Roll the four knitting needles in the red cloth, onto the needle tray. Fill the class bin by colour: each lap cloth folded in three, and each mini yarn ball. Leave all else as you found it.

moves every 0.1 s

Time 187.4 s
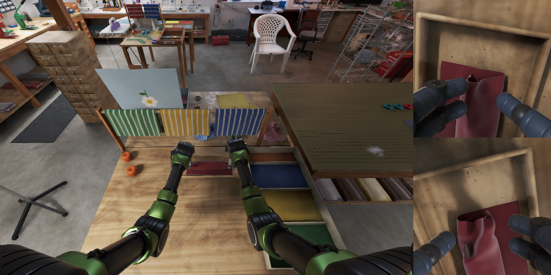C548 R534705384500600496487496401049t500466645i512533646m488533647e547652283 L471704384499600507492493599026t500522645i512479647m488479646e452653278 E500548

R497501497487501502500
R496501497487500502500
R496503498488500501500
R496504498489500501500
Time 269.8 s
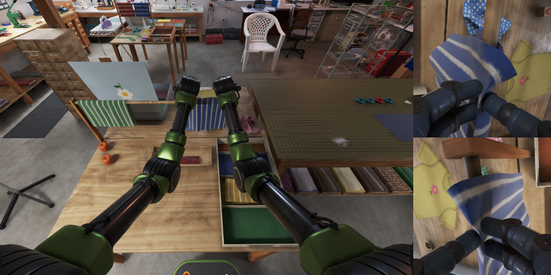C548 R517629435502589546495546411000t500490643i512507645m488507646e535622316 L479629434498589546495454589000t500508644i512492646m488492645e462622315 E500548

R501481489498500500500 L500481488498500500500
R501484490498500500500 L500484490
R500487492 L500487492498500500500
R500492494499500500500 L499492495
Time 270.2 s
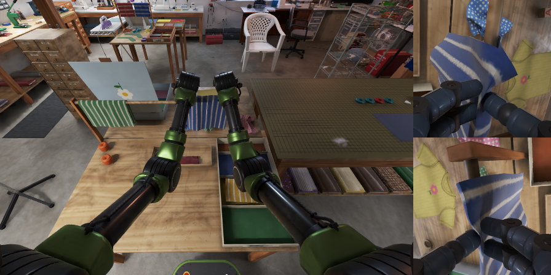C548 R517625432502590544495544410000t500490643i512507645m488507645e535621316 L479624432498590544495456589000t500508644i512492646m488492645e462621316 E500548

hold
hold
hold
hold
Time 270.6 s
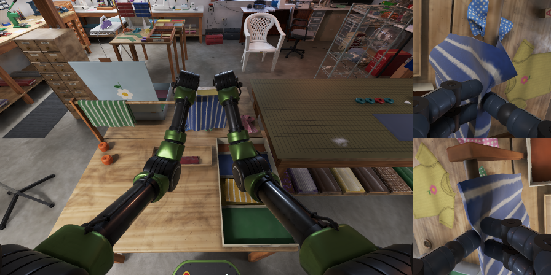C548 R517624432502590544495544410000t500490643i512507645m488507645e534621316 L479624431498590544495456590000t500508644i512492646m488492645e462621316 E500548

hold
hold
hold
hold
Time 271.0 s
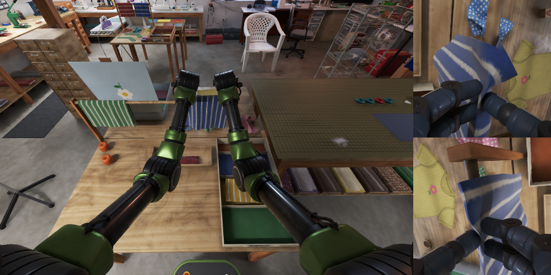C548 R517624432502590544495544410000t500490643i512507645m488507645e534621316 L479624431498590544495456590000t500508644i512492646m488492645e462621316 E500548

hold
hold
hold
hold
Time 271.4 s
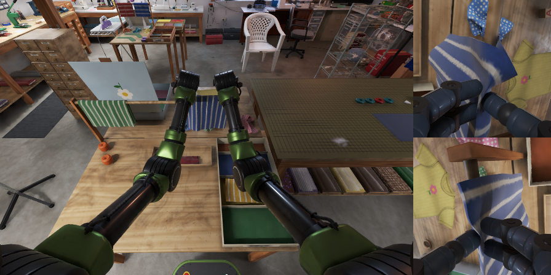C548 R517624432502590544495544410000t500490643i512507645m488507645e534621316 L479624431498590544495456590000t500508644i512492646m488492645e462621316 E500548

hold
hold
hold
hold
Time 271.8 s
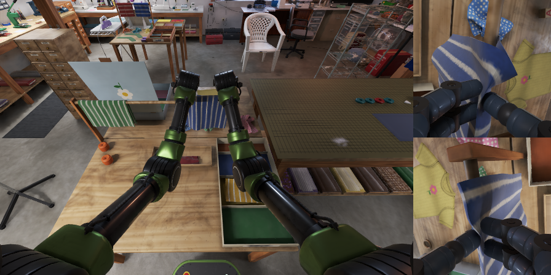C548 R517624432502590544495544410000t500490643i512507645m488507645e534621316 L479624431498590544495456590000t500508644i512492646m488492645e462621316 E500548

hold
hold
hold
hold
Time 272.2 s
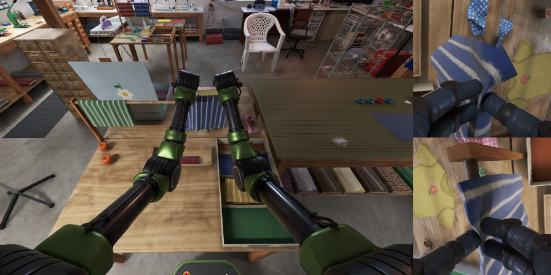C548 R517624432502590544495544410000t500490643i512507645m488507645e534621316 L479624431498590544495456590000t500508644i512492646m488492645e462621316 E500548

hold
hold
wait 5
R500499494499500500500 L500499493
R499499487 L500499487499500500500
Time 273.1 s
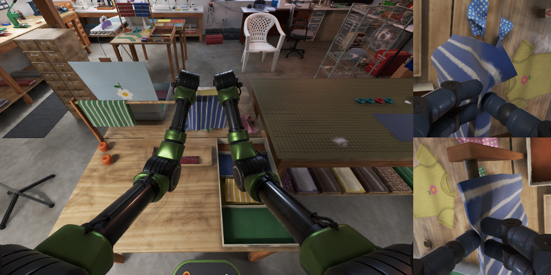C548 R518624432502590544495544410000t500490643i512507645m488507645e535621316 L478624431498590544495456590000t500508644i512492646m488492645e462621316 E500548

R499499479497500500500 L500499479497500500500
R499499472496501500500 L500499473496499499500
R500499468495501500500 L500499468495499499500
R500500467495501500500 L501500467495499499500
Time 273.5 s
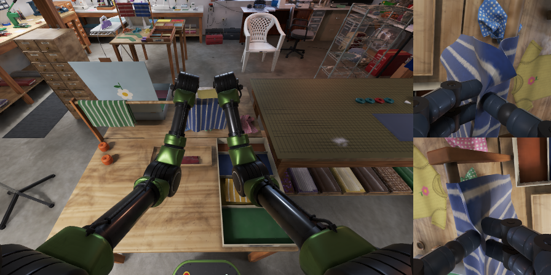C548 R517624424502592540495540409000t500490643i512507645m488507645e534625313 L479624423498591541494459591000t500508644i512492646m488492645e462625313 E500548

R500503468494501500500 L501502468494499500500
R500506469492501501500 L501505469492499500500
R501510470490500501500 L500510471490500500500
R501512472489500501500 L500513473489500499500
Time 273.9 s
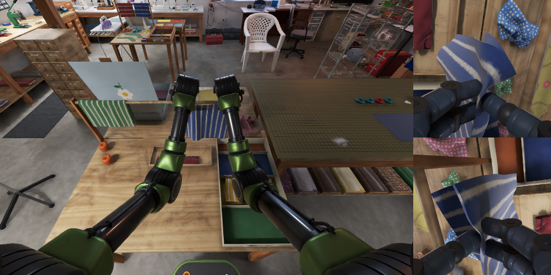C548 R517626414502595533494533406000t500490643i512507645m488507645e534629310 L479626413498594533493467594000t500508644i512492646m488492645e462629310 E500548

R501512477490500500500 L500513477490500499500
R500510483492500500500 L500511482492500500500
R500506489495500500500 L500506489495500500500
R500502494
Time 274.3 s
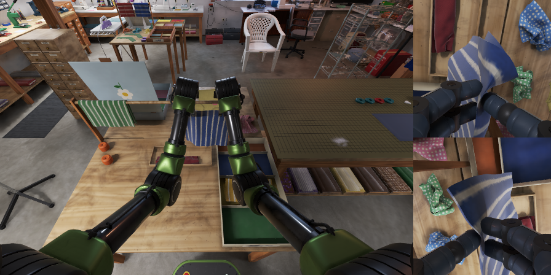C548 R518630407502597523494523403000t500490643i512507645m488507645e535630309 L479630407499597524493476597000t500508644i512492646m488492645e462630308 E500548

hold
hold
hold
hold
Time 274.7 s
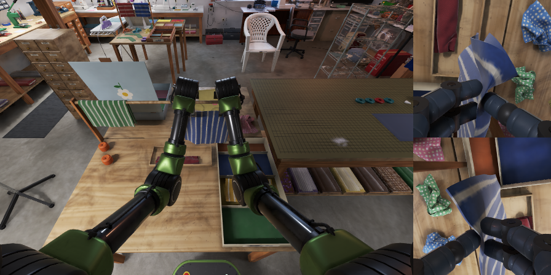C548 R518630407502597522494522403000t500490643i512507645m488507645e535630309 L479630406499597523493477597000t500508644i512492646m488492645e462630308 E500548

hold
hold
hold
hold
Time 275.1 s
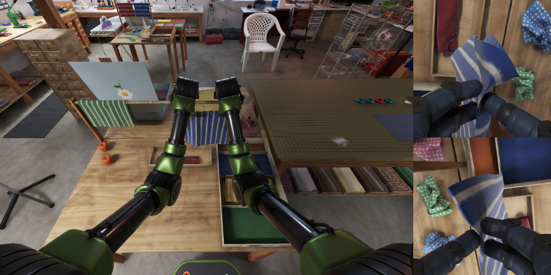C548 R518630407502597522494522403000t500490643i512507645m488507645e535630309 L479630406499597523493477597000t500508644i512492646m488492645e462630309 E500548

hold
hold
hold
hold
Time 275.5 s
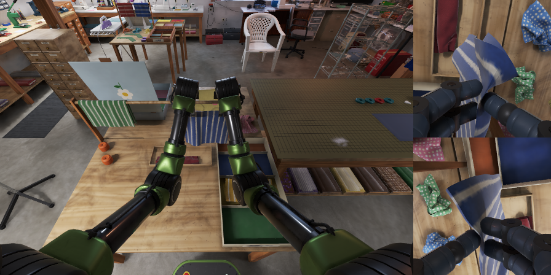C548 R518630407502597522494522403000t500490643i512507645m488507645e535630309 L479630406499597523493477597000t500508644i512492646m488492645e462630309 E500548

hold
hold
hold
hold
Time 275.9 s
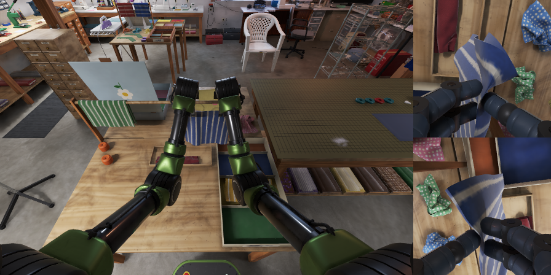C548 R518630407502597522494523403000t500490643i512507645m488507645e535630309 L479630406499597523493477597000t500508644i512492646m488492645e462630309 E500548

hold
hold
hold
hold
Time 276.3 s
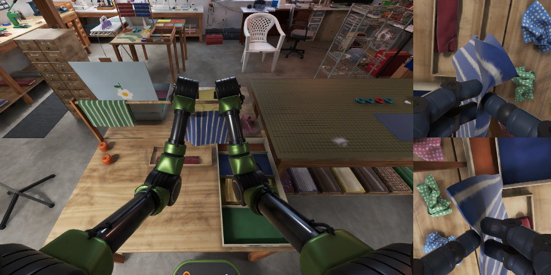C548 R518630407502597522494522403000t500490643i512507645m488507645e535630309 L479630406499597523493477597000t500508644i512492646m488492645e462630309 E500548

hold
hold
hold
hold
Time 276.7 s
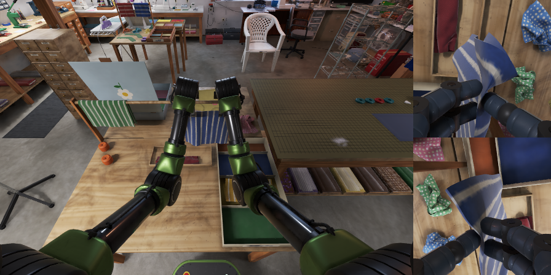C548 R518630407502597522494522403000t500490643i512507645m488507645e535630309 L479630406499597523493477597000t500508644i512492646m488492645e462630309 E500548

hold
hold
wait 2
B500497500
B499488500
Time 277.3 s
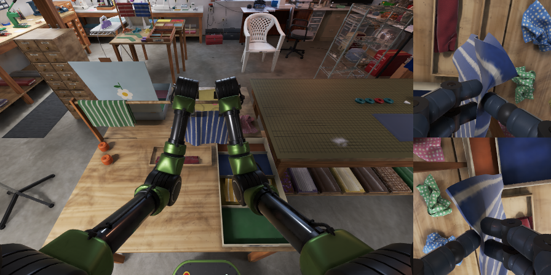C548 R518630407502597522494523403000t500490643i512507645m488507645e535630309 L479630406499597523493477597000t500508644i512492646m488492645e463630309 E500548

L501499498 B497476500
B496463500
B495453499
B494445499
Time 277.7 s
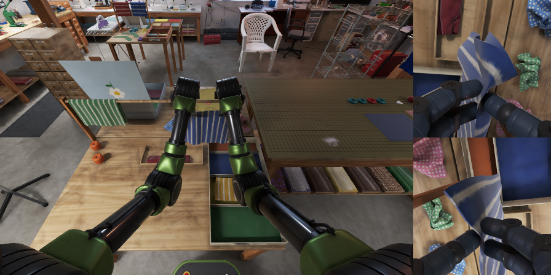C548 R519630407502597522494523403000t500490643i512507645m488507645e533630309 L480630406499597523493477597000t500508644i512492646m488492645e461630309 E500548

B493440499
B493439500
B493441500
B494446500
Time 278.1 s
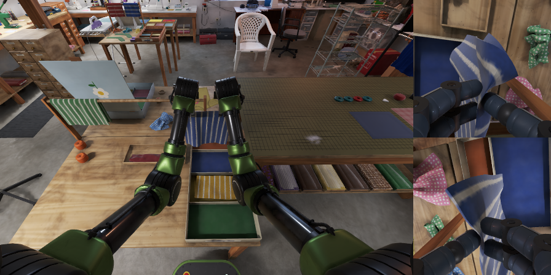C548 R517630407501597522494522403000t500490643i512507645m488507645e531630309 L478630406498597523493477597000t500508644i512492646m488492645e458630309 E500548

B495453499
B496462499
B497473500
B498486500
